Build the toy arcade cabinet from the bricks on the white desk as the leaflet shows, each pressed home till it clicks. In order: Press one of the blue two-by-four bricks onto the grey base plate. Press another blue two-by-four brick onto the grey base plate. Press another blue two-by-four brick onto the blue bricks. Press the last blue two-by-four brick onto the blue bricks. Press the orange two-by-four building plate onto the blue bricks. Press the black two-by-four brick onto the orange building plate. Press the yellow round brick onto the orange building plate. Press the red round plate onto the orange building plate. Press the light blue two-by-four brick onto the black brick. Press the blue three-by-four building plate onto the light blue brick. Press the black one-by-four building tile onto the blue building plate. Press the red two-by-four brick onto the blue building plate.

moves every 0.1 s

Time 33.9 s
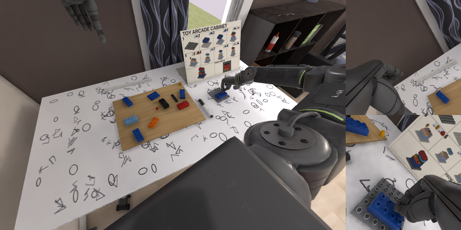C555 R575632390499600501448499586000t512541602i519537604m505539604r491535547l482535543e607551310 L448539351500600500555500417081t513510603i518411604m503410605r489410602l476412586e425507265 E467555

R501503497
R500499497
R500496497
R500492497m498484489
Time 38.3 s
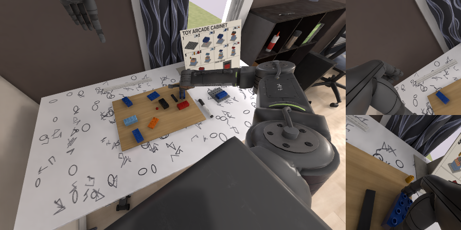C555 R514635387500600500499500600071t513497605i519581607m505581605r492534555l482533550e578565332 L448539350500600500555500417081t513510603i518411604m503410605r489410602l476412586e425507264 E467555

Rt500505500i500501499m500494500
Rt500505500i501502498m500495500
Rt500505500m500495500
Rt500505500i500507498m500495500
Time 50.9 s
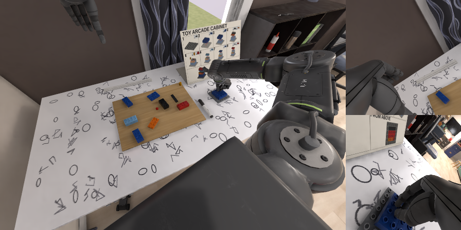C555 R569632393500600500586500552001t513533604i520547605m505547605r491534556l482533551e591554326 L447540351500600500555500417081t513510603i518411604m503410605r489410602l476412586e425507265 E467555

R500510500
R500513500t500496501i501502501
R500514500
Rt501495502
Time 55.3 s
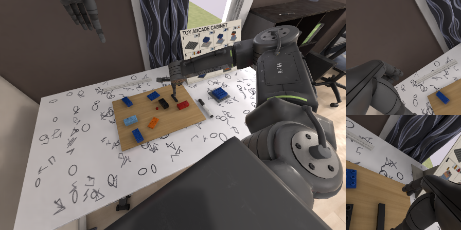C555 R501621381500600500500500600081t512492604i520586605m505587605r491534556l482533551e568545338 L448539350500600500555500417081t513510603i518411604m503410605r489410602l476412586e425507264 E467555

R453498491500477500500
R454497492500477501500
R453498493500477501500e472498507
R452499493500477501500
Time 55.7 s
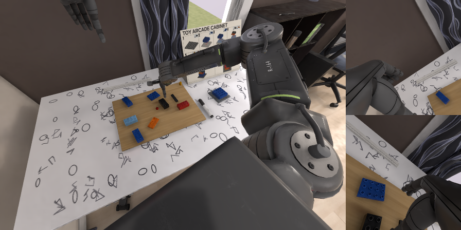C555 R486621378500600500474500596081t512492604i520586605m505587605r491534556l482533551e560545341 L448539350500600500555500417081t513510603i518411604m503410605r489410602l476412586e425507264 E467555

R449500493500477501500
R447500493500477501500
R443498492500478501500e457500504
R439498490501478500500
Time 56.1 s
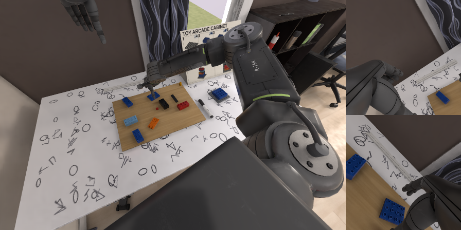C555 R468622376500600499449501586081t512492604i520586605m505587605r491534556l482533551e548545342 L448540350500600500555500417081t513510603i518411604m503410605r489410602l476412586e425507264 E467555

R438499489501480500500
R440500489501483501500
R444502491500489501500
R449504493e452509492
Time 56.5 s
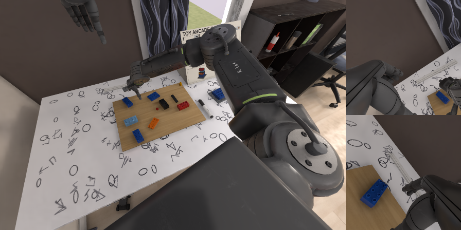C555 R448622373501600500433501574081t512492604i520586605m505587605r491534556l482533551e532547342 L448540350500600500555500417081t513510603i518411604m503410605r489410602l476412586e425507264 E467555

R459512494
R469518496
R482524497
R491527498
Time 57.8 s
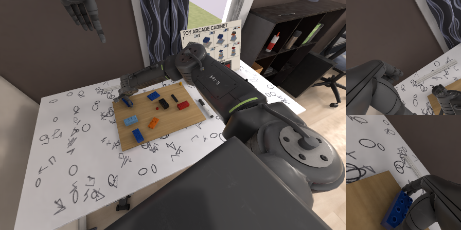C555 R436636371500600500432500573081t512492604i520586605m505587605r491534556l482533551e517557338 L448539350500600500555500417081t513510603i518411604m503410605r489410602l476412586e425507264 E467555

Rt500507501i500496500m500495500
Ri500496500
Rt500504500i500496500m500495500
Rt500503500i500495500m500495500
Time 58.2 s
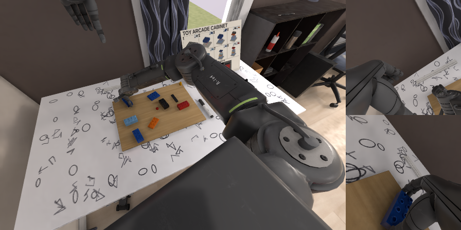C555 R436636371500600500432500573069t513499605i520581606m505581605r491534556l482533551e517557338 L448539350500600500555500417081t513510603i518411604m503410605r489410602l476412586e425507264 E467555

Rt500503500m500495500
Rt500503500i500496500m500495500
Rt500503500i500496500m500495500
Rt500498500i500496500m500499500
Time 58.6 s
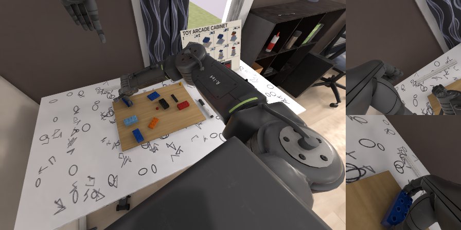C555 R436636371500600500432500573062t513502605i520576605m505576605r491534556l482533551e517557338 L448539350500600500555500417081t513510603i518411604m503410605r489410602l476412586e425507264 E467555

Rt500501500i500501500
Rt501518500i500494500m500493499r500500498l501500498
Rt502536495i499485499m500484497
Rt503544490i498477498m499478495r500500497l501500498
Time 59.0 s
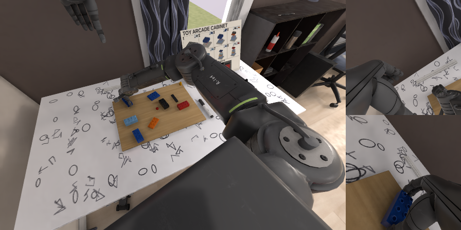C555 R436636371500600500432500573058t513504605i520575605m505575605r491534554l482533549e517557338 L448539350500600500555500417081t513510603i518411604m503410605r489410602l476412586e425507264 E467555

Rm499478495l501500498
Rt503543488i498476497m499476494r500500498
Ri499476497r500500498l500500498
Rm500477495r500500498l500500498
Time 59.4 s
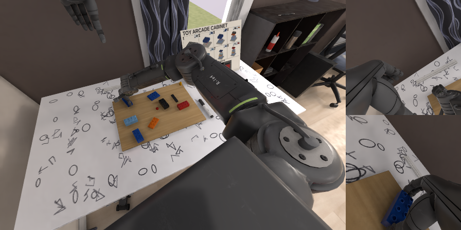C555 R436636371500600500432500573057t513505605i519575605m504574605r491534552l483533547e517557338 L448539350500600500555500417081t513510603i518411604m503410605r489410602l476412586e425507264 E467555

hold
Rr500500498l500500498
R500497498
R499492498
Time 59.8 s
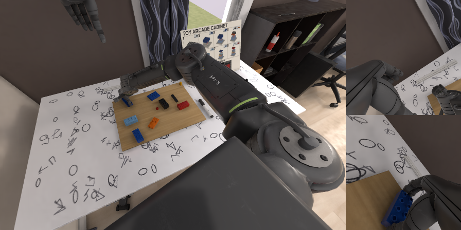C555 R436636371500600500432500573057t513505605i520575605m505575605r491534550l482533544e517557338 L448539350500600500555500417081t513510603i518411604m503410605r489410602l476412586e425507264 E467555

R500485499r500501498l500501499
R502476499e504483502
R511471500
R525471501
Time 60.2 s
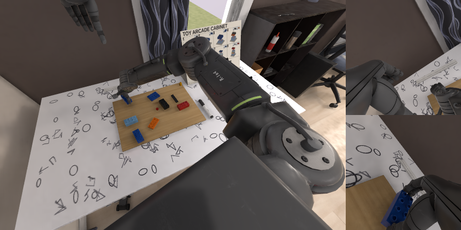C555 R437629372500600500432500573057t513505605i520575605m505575605r492535548l482534544e519553339 L448540350500600500555500417081t513510603i518411604m503410605r489410602l476412586e425507264 E467555

R541477503500501500500
R555486506
R563493508499502500500e556490507
R566498508499503500500
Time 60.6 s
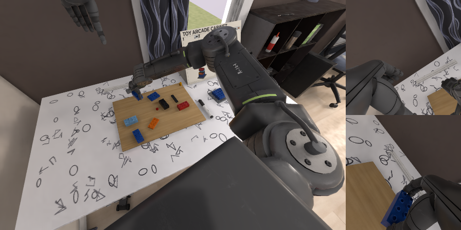C555 R455625374499600500433500574057t513505605i520574605m505574605r492535548l482534544e535548342 L448540350500600500555500417081t513510603i518411604m503410605r489410602l476412586e425507264 E467555

R567499508499503500500
R569499508499504499500e557495496
R570498509499504499500e561499491
R571496510499504499500
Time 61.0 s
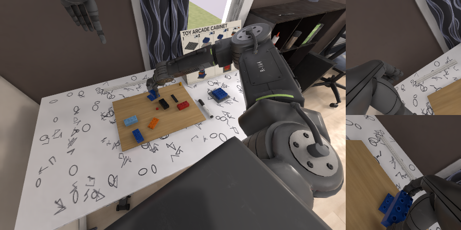C555 R477623377499600499436500577057t513505605i520574605m505574605r492535548l482534544e555545342 L448539350500600500555500417081t513510603i518411604m503410605r489410602l476412586e425507264 E467555

R570497510499504500500
R568498509499504500500
R567499507500504500500
R567499506500504499500
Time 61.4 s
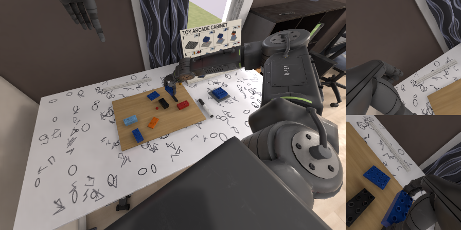C555 R500622381499600499440500580057t513505605i520574605m505574605r492535548l482534544e575546335 L448539350500600500555500417081t513510603i518411604m503410605r489410602l476412586e425507264 E467555

R567498507499504499500
R567496508499504500500
R567496508499504500500
R568497507500504500500
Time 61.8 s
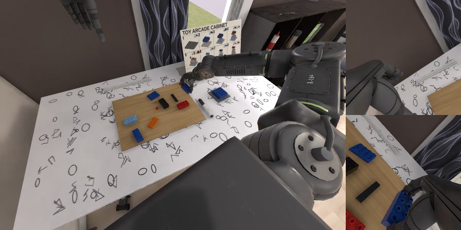C555 R522621384499600498443501582057t513505605i520574605m505574605r492535548l482534544e591549326 L448539350500600500555500417081t513510603i518411604m503410605r489410602l476412586e425507264 E467555

R569498506500504499500
R570499504
R568499505500502499500e525506470
R564499507t502543489r500501499l500501499
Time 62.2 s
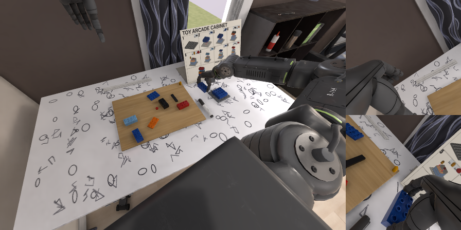C555 R545622386499600498446501584057t513505605i520574605m505574605r492535548l482534544e602553314 L447539350500600500555500417081t513510603i518411604m503410605r489410602l476412586e425507264 E467555

R558498509500501500500
R554499509
R549499507
R544500506
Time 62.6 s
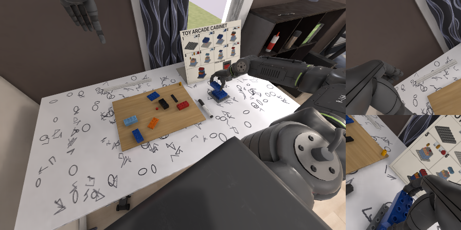C555 R561622389499600498446501584057t512505605i520574605m505574605r492535547l482535543e607554308 L447540351500600500555500417081t513510603i518411604m503410605r489410602l476412586e424507264 E467555

R536503505
R529508504
R521513503
R512516502
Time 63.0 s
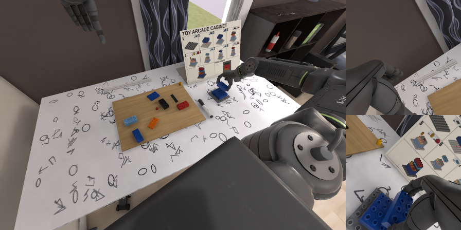C555 R573625391499600498446501584057t512505605i520574605m505574605r492535547l482535543e607554307 L447540351500600500555500417081t513510603i518411604m503410605r489410602l476412586e424507264 E467555

R505516500
R501513499
R500508499
hold
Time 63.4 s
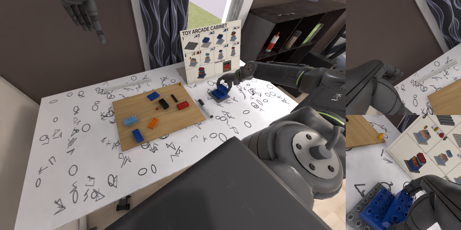C555 R573630392499600498446501584057t512505605i520574605m505574605r492535547l482535543e606554309 L447540351500600500555500417081t513510603i518411604m503410605r489410602l476412586e424507264 E467555

hold
hold
hold
R500500498500502500500
R500500498500503500500
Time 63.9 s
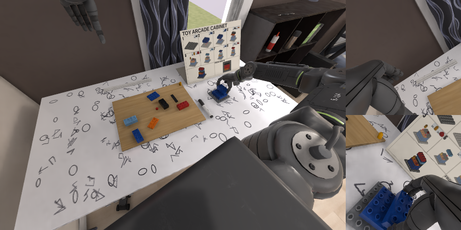C555 R574630392499600498447501585057t512505605i520574605m505574605r492535547l482535543e606554309 L447540351500600500555500417081t513510603i518411604m503410605r489410602l476412586e424507264 E467555

R500501497t504543489r500501500
R500501497
hold
R499500498
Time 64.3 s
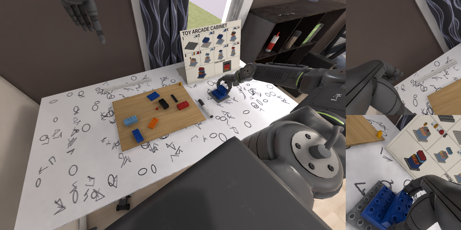C555 R574631391499600498449501586057t512505605i520574605m505574605r492536547l482535543e606554309 L447540351500600500555500417081t513510603i518411604m503410605r489410602l476412586e424507264 E467555

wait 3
R500499499
hold
hold
R500500499t505543488
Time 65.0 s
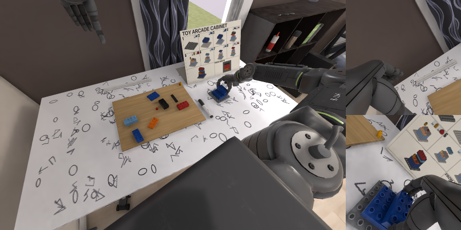C555 R574631391499600498449501586057t512505605i520574605m505574605r492536547l482535543e606554309 L447540351500600500555500417081t513510603i518411604m503410605r489410602l476412586e424507264 E467555

R500501499
R500502499
R500504499
R500507498
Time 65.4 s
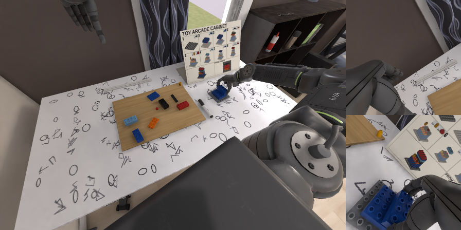C555 R574632392499600498449501586057t513505605i520574605m505574605r492536547l482535543e606554310 L447540351500600500555500417081t513510603i518411604m503410605r489410602l476412586e424507264 E467555

R500509498
R500511499500500500500
R501512499
R501513499
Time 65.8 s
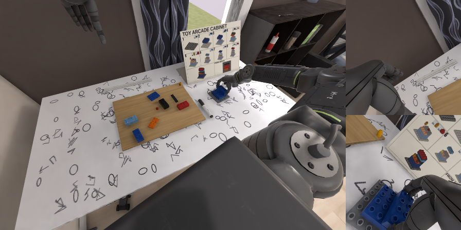C555 R574633393498600499449500586057t513504604i520573605m505573605r492536547l482535543e605554312 L447540351500600500555500417081t513510603i518411604m503410605r489410602l476412586e425507265 E467555

hold
R501510498
hold
hold
R501507498
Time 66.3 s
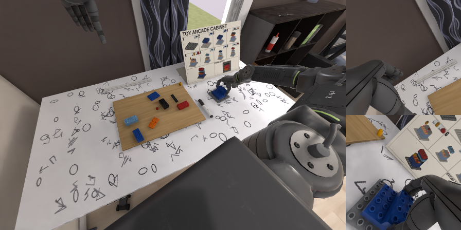C554 R574633393498600499449500586057t513503604i520573605m505573604r492536547l482535543e605554312 L447540351500600500555500417081t513510603i518411604m503410605r489410602l476412586e425507266 E467555

R501504498
R501502498
R501500498
R501498498
